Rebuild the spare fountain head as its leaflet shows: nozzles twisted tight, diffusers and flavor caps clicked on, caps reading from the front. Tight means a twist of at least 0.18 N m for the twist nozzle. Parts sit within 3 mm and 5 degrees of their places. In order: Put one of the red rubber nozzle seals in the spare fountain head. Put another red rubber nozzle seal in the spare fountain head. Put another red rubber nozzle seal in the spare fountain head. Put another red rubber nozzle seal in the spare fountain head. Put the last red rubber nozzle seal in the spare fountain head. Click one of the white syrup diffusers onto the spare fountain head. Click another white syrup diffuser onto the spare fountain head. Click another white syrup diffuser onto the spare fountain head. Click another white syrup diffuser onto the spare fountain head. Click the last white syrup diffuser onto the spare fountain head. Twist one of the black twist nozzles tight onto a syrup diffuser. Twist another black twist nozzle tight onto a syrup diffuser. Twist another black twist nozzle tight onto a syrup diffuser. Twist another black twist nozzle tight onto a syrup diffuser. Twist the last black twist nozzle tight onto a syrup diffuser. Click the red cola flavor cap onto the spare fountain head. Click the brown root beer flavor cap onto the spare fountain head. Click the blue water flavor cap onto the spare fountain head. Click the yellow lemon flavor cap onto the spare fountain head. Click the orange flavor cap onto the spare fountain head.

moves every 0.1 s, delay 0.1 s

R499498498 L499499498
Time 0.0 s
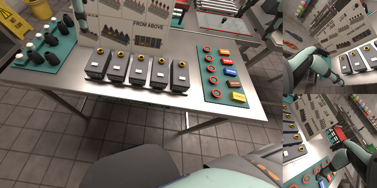C562 R575534321500600500471500596081t513490603i518589604m503589605e631532262 L475529308500600499528500404080t513510603i518411604m503410605e412494258 E483547

B500502495
L499498499 B501509484
B503517468
B504524454
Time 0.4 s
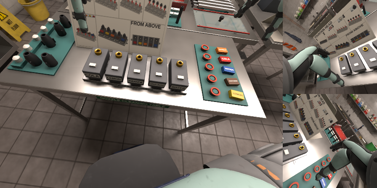C562 R575534321499600499472500596081t513490603i518589604m503589605e630532262 L474529308499600499528500404080t513510603i518411604m503410605e411494258 E483547

B505529443
L499499498 B506534435
B506536431
B506535432
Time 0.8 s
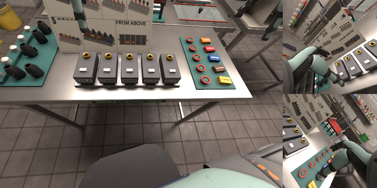C562 R575534321500600499471500596081t513490603i518589604m503589605e631532263 L475529308500600499528500404080t513510603i518411604m503410605e412494258 E483547

B506532437
B505528446
R501499500 B504522458
B502514474
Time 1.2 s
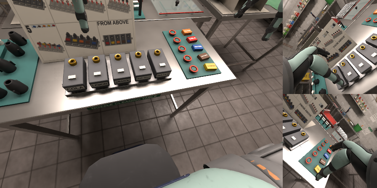C562 R575534321500600500471500596081t513490603i518589604m503589605e631532263 L475529308500600499528499404080t513510603i518411604m503410605e413494259 E483547

B501506489
hold
hold
hold
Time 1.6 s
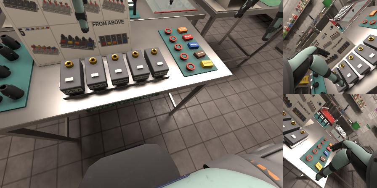C562 R575534321500600499471500596081t513490603i518589604m503589605e631532262 L475529308500600499528500404080t513510603i518411604m503410605e412494258 E483547

hold
hold
E508495
E527481
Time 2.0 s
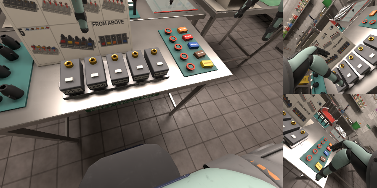C562 R576534321500600499472500596081t513490603i518589604m503589605e631532262 L476529308500600499528500404080t513510603i518411604m503410605e412494259 E483547

E548466
E555461
E542470
hold
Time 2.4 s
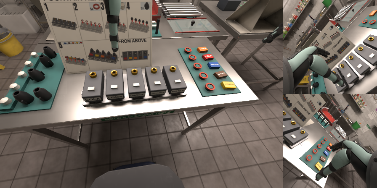C555 R592537302500600499491500600081t513490603i518589604m503589605e635534234 L491532309499600499509500400080t513510603i518411604m503410605e420496273 E495538

hold
hold
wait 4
R498499499
R496500501500499500500
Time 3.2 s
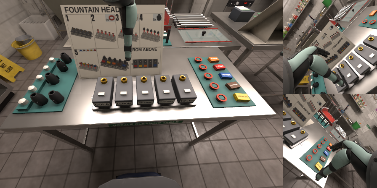C554 R594537299500600500494500600081t513490603i518589604m503589605e635535229 L494532309499600500506500400080t513510603i518411604m503410605e421496275 E497537

R493502503499498500500
R489503506499497500500e499498508
R486505508499497500500e498498513
R484507510499496499500e497496513
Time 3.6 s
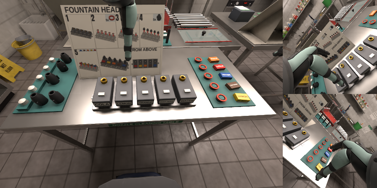C554 R591539302500600498491502600081t513490603i518589604m503589605e635534233 L494532309499600500506500400080t513510603i518411604m503410605e421496275 E497537

R483508510499496499500e496493512
R482508511499496499500e496492512
R483508511500496499500e495490512
R485509510500497499500e496490509
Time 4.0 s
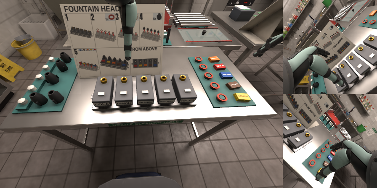C554 R584543307502600496485504599081t513490603i518589604m503589605e633529238 L494532309499600500506500400080t513510603i518411604m503410605e421496275 E497537

R488509510500498498500e495487508
R491508510500498498500e495486506
R495507509500499498500e495485502
R500507507501501498500e496488499
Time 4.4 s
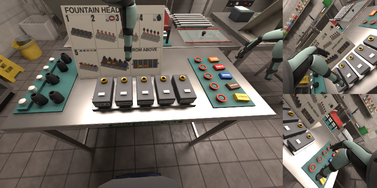C554 R579548312506600495482506598081t513490603i518589604m503589605e630523240 L494532309499600500506500400080t513510603i518411604m503410605e421497275 E497537

R504506506502502499500e498490495
R507505505502503500500e498491494
R509505503502503501500e499493493
R511505501502503501500e501497492
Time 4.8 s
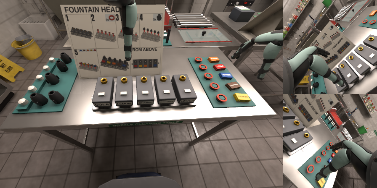C554 R582551315507600496485505599081t513490603i518589604m503589605e629518236 L494532309499600500506500400080t513510603i518411604m503410605e421496275 E497537

R512503501502504502500e501499492
R511505500501504502500e501500493
R510504499501503502500e502502494
R508503499501502502500e502502495
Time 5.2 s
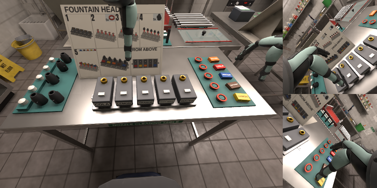C554 R587554316503600498490502600081t513490603i518589604m503589605e630517232 L494532309500600499506500400080t513510603i518411604m503410605e421496275 E497537

R506502499501502502500e501502496
R504501499501502502500e501502498
R502500499e501502500
hold
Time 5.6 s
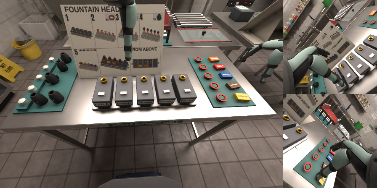C554 R589555316500600500493500600081t513490603i518589604m503589605e630518229 L494532309500600500506500400080t513510603i518411604m503410605e421496275 E497537

hold
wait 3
R499497498
hold
R499497498
